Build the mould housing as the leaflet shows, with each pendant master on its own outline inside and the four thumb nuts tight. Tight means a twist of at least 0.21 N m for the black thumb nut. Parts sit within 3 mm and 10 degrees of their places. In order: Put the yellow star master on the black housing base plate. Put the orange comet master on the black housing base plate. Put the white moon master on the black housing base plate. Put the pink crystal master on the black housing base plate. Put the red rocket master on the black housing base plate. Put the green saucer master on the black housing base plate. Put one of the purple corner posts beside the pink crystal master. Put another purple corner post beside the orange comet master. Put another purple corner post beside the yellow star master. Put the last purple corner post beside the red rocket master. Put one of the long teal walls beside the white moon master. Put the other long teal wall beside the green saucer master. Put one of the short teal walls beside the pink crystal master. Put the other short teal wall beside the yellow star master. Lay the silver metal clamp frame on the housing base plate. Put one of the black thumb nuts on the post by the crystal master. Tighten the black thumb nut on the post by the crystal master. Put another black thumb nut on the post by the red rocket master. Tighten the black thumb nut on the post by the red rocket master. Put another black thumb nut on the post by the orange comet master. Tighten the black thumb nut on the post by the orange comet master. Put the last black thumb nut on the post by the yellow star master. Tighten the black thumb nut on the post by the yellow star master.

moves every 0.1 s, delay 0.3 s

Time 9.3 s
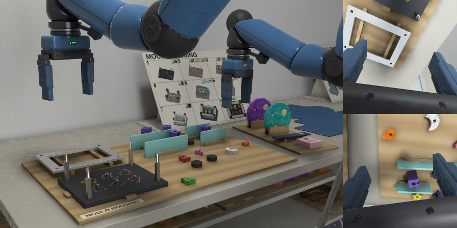C513 R548554529501600500435500424094e599520472 L443538463500600500436500423094e501500412

hold
B501497499
B503489496
B506477492
B508466489
B510456486
B512449483
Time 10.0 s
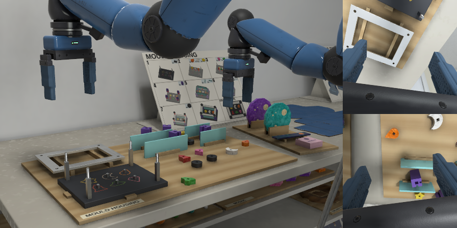C513 R549554531501600501435501424094e600520474 L445538466500600501435501424094e502500414

B514443481
B515439479
B515438479
B515438479
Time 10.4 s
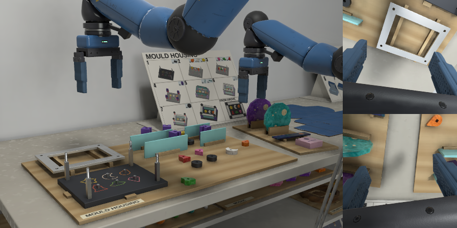C513 R566554553501600500431500428094e612520491 L458538493500600500432500427094e511500435

B514441480
B513445481
B512451484
B510460487
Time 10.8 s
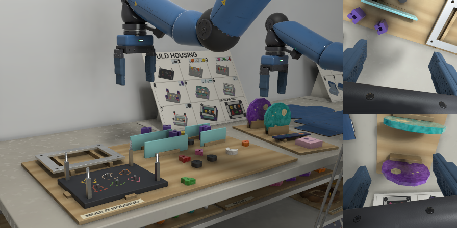C513 R589554580501600500427500432094e631520514 L478538527500600500427500432094e527500465

L498500497 B507470490
B505481493
B502491497
hold
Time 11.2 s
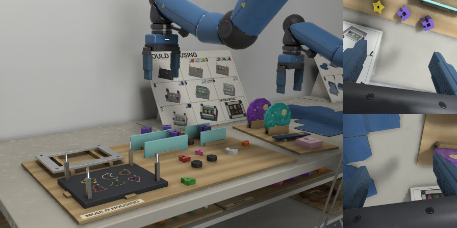C513 R607555599500600499423500436094e647520533 L494538551500600500424500435094e540500488

hold
hold
hold
hold
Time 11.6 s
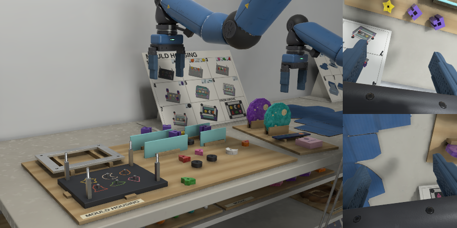C513 R610555602501600500423500436094e651520537 L496538554500600500423500436094e544500494

hold
hold
hold
hold
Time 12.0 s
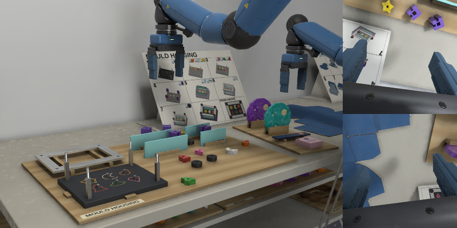C513 R610555602501600500423500436094e651520537 L496538554500600500423500436094e544500494

L501503499500501500460
L504508500500503500460
L510520500500508500460
L515533499500512500500
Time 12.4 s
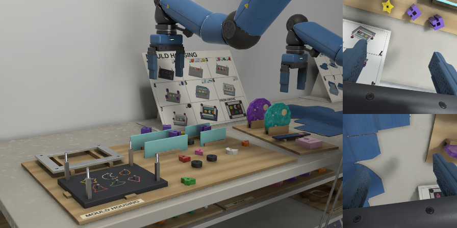C513 R610554601501600500423500436094e651520537 L496538554500600500423500436094e544500494

L520546498500516500460
L522553498500519500470
L520549498500518500500
L516540498501515500500
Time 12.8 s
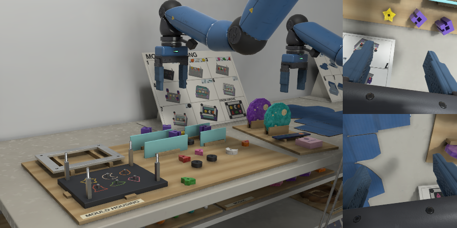C513 R610555602501600500423500436094e651520537 L501549554500600500415500447068e547503492

L511525499501510500500
L506511499
L502504499500501500500
hold
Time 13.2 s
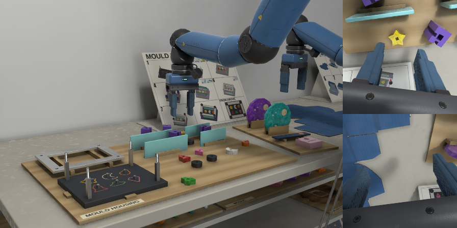C513 R610554601501600500423500436094e651520537 L509569553501600500405501470046e553508488

L500499500
hold
hold
hold
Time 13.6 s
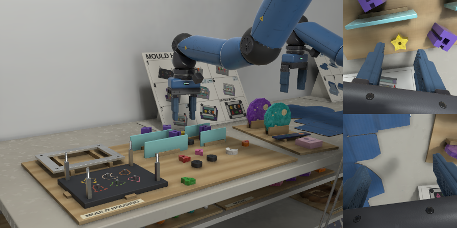C513 R610554601501600500423500436094e651520537 L510571553501600500404501472046e554509487

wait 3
L500499500500496500500
L500501500500489500500
L500507500500475501500
L499514500500464501500
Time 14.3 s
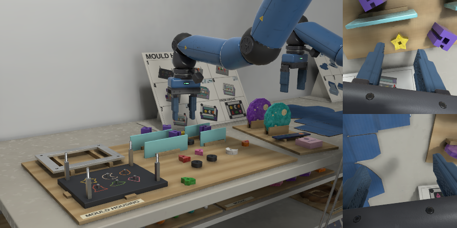C513 R610554601501600500423500436094e651520537 L510571553501600500404501471046e554509487

L499523499500465500500
L499527499501472500500
L500522500501484500500
L500512500500494500460
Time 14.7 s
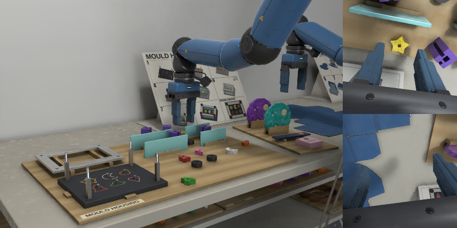C513 R610554601501600500423500436094e651520537 L510575553500600500424500436046e554509487

L500504500500499500460
L500501500500500500460
L500500500500500500462
hold
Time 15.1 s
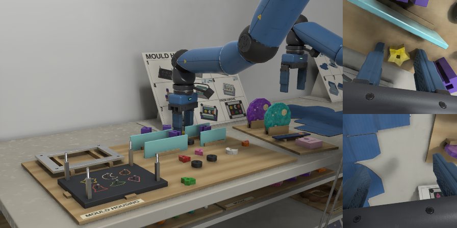C513 R610554601501600500423500436094e651520537 L510584553500600500439500421045e553508488

hold
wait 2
L500494500
L500486499500501500500
L496473492500504500500
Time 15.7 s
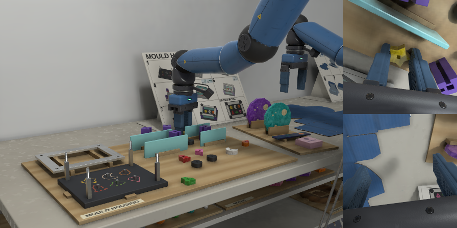C513 R610555601501600500423500436094e651520537 L510584553500600500439500421030e553508488

L491463482500508500500
L483462466500516500500
L475468451500524500500
L470480442499529500500
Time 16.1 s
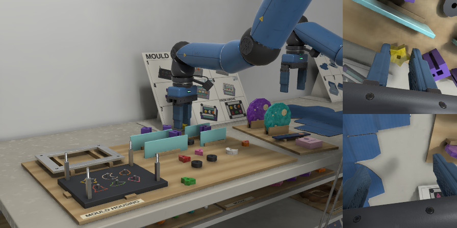C513 R610555602501600500423500436094e651520537 L508575551500600500435500424030e554509486

L468492439499531500500
L468498440499531500500
L469500440499531500500
L469501439499531500500
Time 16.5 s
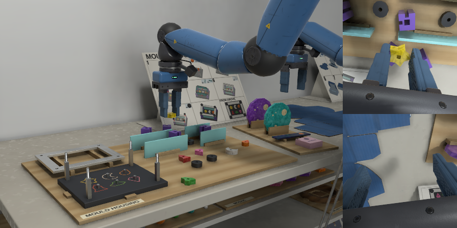C513 R610554601501600500423500436094e651520537 L497563529500600501412500453030e554514475

L468501439499530500500
L469500439499531501500
L469500439500531501500
L469500439500531500500
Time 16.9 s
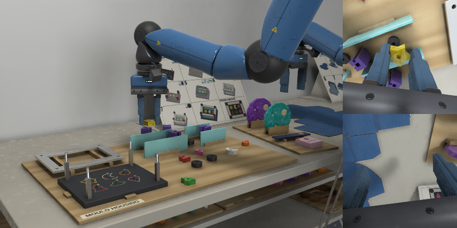C513 R610555601501600500423500436094e651520537 L484563503501600501400501497030e552517464

L468501440499531500500
L468506440499531501500
L469513441499530501500
L474523448499526501500
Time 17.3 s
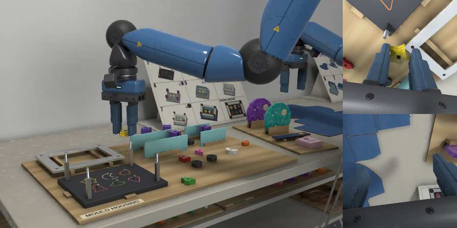C513 R610554601501600500423500436094e651520537 L470563477501600501410500543030e548516456

L479530459500520500500
L488525476500512500500
L495514491499506501500
L498506498
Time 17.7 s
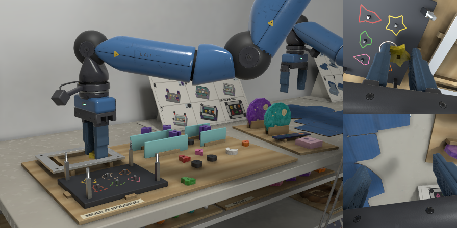C513 R610554601501600500423500436094e651520537 L458571453501600500434500576030e539513449

L500501500
hold
hold
hold
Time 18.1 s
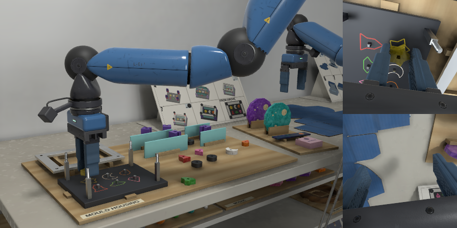C513 R610554601501600500423500436094e651520537 L456577449500600500441500581030e536511447

hold
L500500500
L499500500
hold
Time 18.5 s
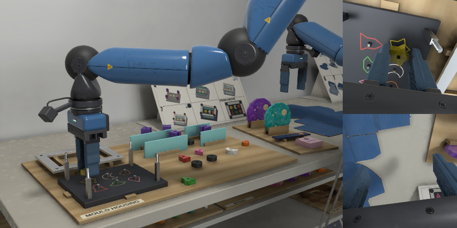C513 R610554601501600500423500436094e651520537 L456577449500600500441500581030e536511447

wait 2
L501501500
L501501499
L501502499
L501504499
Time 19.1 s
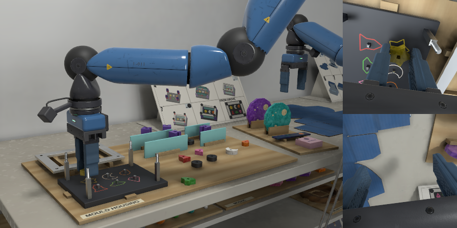C513 R610554601501600500423500436094e651520537 L456577449500600500441500581030e535511447

L501505500
L500505500
L500505500
L500504500
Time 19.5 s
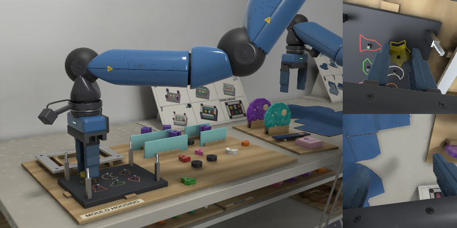C513 R610554601501600500423500436094e651520537 L456578449500600500441500581030e536511447

L500502500
L500502499
hold
hold
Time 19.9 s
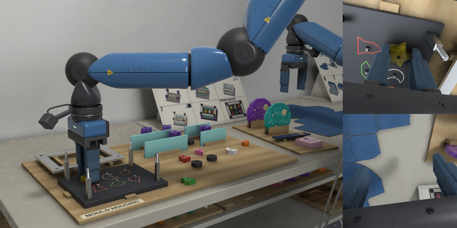C513 R610555601501600500423500436094e651520537 L456580449500600500441500581030e535511447

hold
hold
L500500500500500500515
L500500500500500500507
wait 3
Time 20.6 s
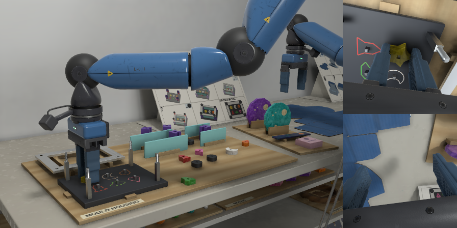C513 R610555601501600500423500436094e651520537 L456581449500600500441500581030e535511447

hold
L500499500
L501494500
L501486500
L503473502500500500503
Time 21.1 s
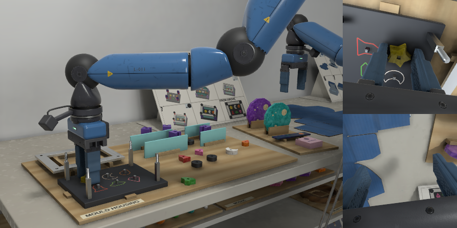C513 R610554601501600500423500436094e651520537 L456581449500600500441500581037e535511447

L508463506
L521465517
L535473527500501500495
L546486535
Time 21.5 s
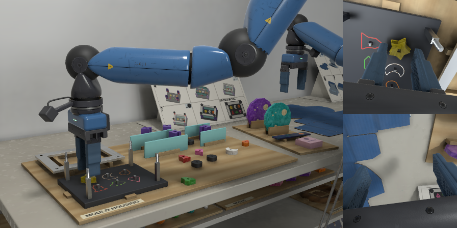C513 R610554601501600500423500436094e651520537 L456574449500600500441500581037e537512447

L552496540500501499500
L554500542500502499500
L554501542
L553502541501501499500
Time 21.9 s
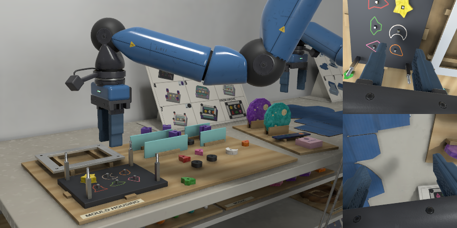C513 R610554601501600500423500436094e651520537 L470563460499600500442500581038e549518450

L553502541501501499500
L553501542500502499500
L554500542
L554500542501501499500
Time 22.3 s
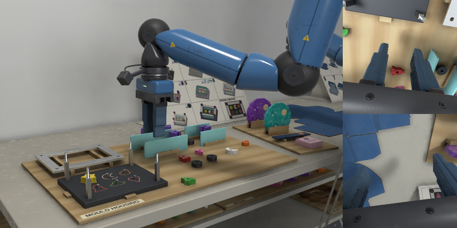C513 R610554601501600500423500436094e651520537 L493563478499600500443500582035e567522451

L554500542501501499500
L554501542501502499500
L554501543
L554501542500501499500
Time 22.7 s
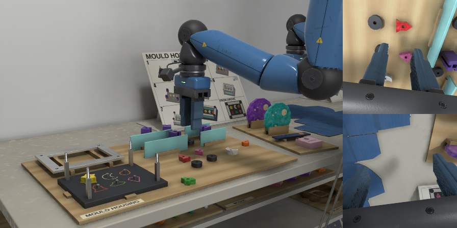C513 R610554601501600500423500436094e651520537 L516563497499600499445500584035e577524449

L553503541500501499500
L546511536501501499500
L537518529501501499500
L523518518
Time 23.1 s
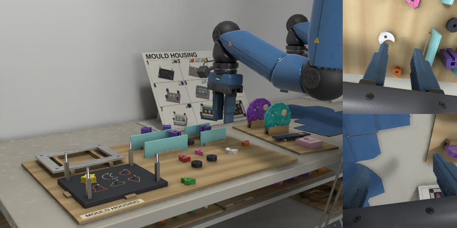C513 R610554601501600500423500436094e651520537 L539563515499600499447500585035e580524449

L511514508
hold
L501502500
hold
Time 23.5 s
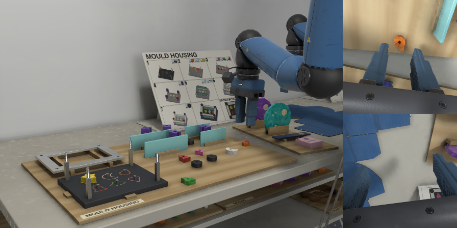C513 R610555602501600500423500436094e651520537 L555569528500600499448500585035e579523453

hold
hold
hold
L500501500
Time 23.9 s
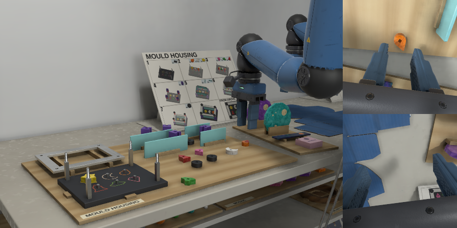C513 R610554601501600500423500436094e651520537 L556571528500600500448500585035e579523453

L499503499500499500500
L499510499
L500518499
L500524499
L500526500
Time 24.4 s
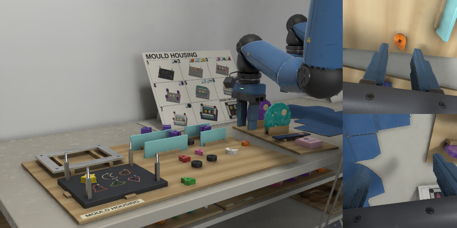C513 R610554601501600500423500436094e651520537 L556571528500600500447500585035e579523452

L500519500
L500510500
hold
hold
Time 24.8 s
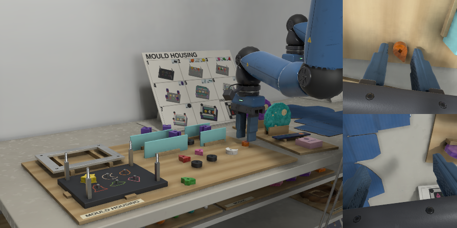C513 R610554601501600500423500436094e651520537 L556581528500600500447500585035e580524452

L500500500500500500464
hold
hold
hold
hold
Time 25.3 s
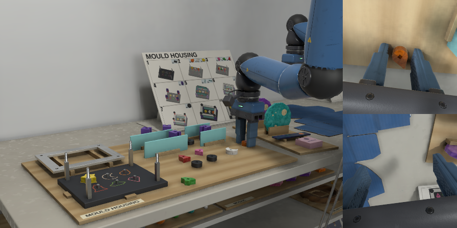C513 R610554601501600500423500436094e651520537 L556584528500600500447500585035e580524452

hold
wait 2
L500494499
L499486498
L493474494500498500500
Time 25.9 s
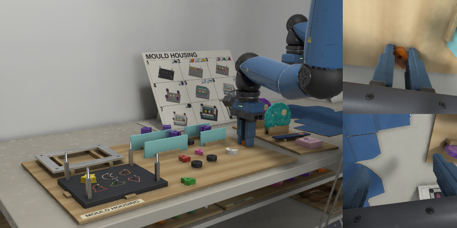C513 R610554601501600500423500436094e651520537 L556584528500600500447500585021e580524452

L484464487500496500500
L470461476500494500500
L458465466499491500500
L451479460499489500500
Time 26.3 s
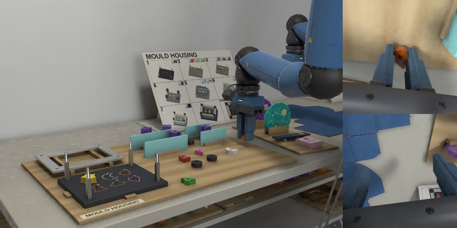C513 R610555601501600500423500436094e651520537 L554578527500600500446500584021e580524451

L448492457499489501500
L447498457499489501500
L448500457499489501500
L448501458499489501500
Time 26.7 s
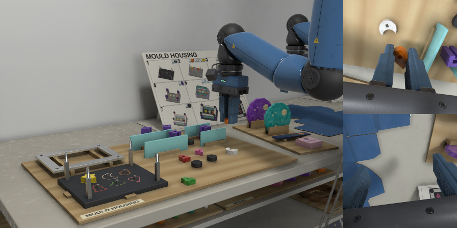C513 R610554601501600500423500436094e651520537 L538564514501600501436500577021e580524448

L447501458499489501500
L447500458499489501500
L447500458499489501500
L447500458500489500500
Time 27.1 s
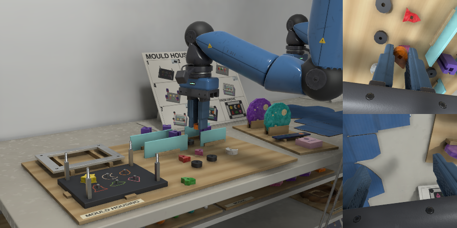C513 R610554601500600500423500436094e651520537 L515563495501600501424500565021e578524448

L448501459500489500500
L453506462499490501500
L459514467499491501500
L472524478499494501500
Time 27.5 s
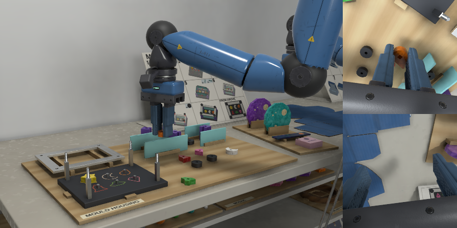C513 R610554601501600500423500436094e651520537 L492564477501600501414500551021e566522451

L486530489
L495525495500499501500
L499514499
L500506500
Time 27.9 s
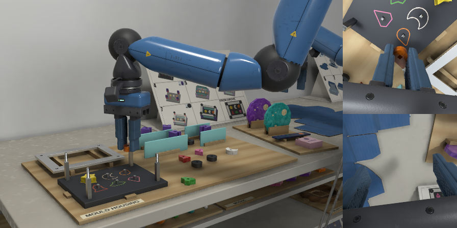C513 R610554601501600500423500436094e651520537 L475570463501600500408501540021e554519450

hold
hold
hold
L500500500
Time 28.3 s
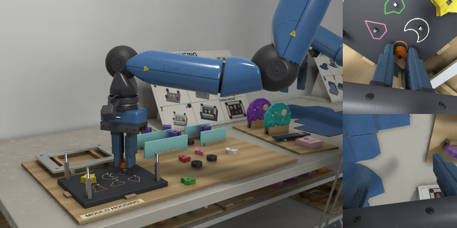C513 R610554601501600500423500436094e651520537 L474577462500600500408500539021e553519450

L500501500
L500503500499499500500
L500504500
L501505500500500500500
L501505499
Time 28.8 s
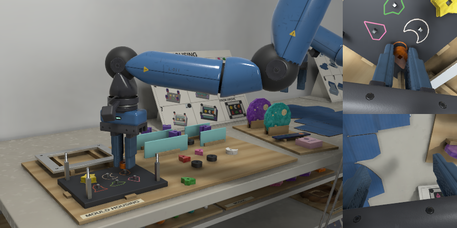C513 R610554601501600500423500436094e651520537 L474578462500600500408500539021e553519450

L500505499
L500504500
L500502500
L500502499
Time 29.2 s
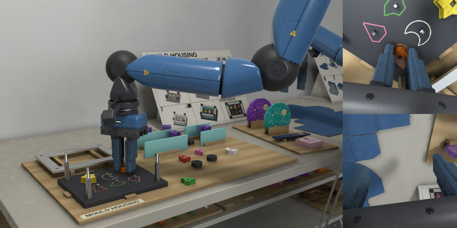C513 R610554601501600500423500436094e651520537 L474580461500600500408500539021e553519450

hold
hold
L500501500500500500514
L500501500500500500507
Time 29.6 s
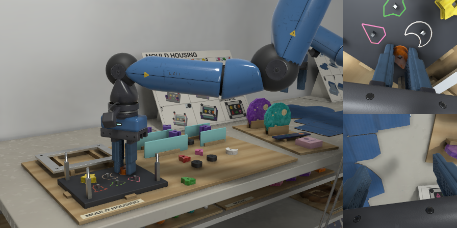C513 R610554601501600500423500436094e651520537 L474581461500600500408500539021e553519450

hold
hold
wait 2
L500498500
L500493500
